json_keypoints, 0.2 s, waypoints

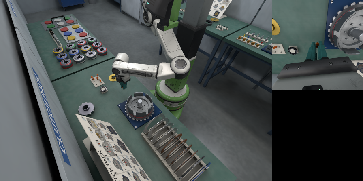R 613 65 983, 0 0 -100, -20 98 0, 12. Base. Camera 942 669 1721, -39 -53 -75, -81 58 1
{"arm": {"points": [612.6, 65.0, 1102.8, 616.0, 49.1, 982.8, 609.6, 80.3, 982.7]}, "base": [0.0, 0.0, 0.000]}

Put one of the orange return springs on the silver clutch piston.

{"arm": {"points": [572.5, 155.7, 1114.2, 576.6, 146.3, 994.3, 568.4, 164.6, 994.2]}, "base": [0.2, -0.4, 0.000]}
